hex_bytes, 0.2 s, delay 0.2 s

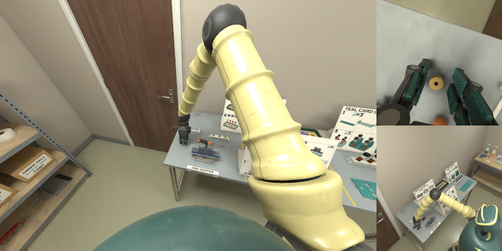R -31 709 605, 0 100 0, 23 0 97, 41. Camera 749, 0 68 73, 100 0 0

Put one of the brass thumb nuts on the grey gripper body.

7FA7FC81B800800800A27
